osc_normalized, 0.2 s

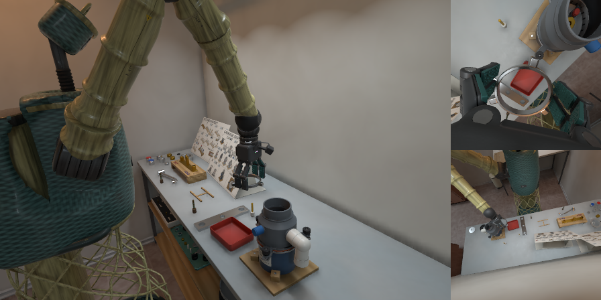R 578 -268 255, 0 1 -100, -89 -46 0, 99. Base. Camera 175 -1021 667, 36 88 -32, 91 -41 -7

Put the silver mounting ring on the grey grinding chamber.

[0.028, -0.299, 0.060, -0.001, 0.002, 0.069, -0.51, 0.000, 0.000, 0.000]
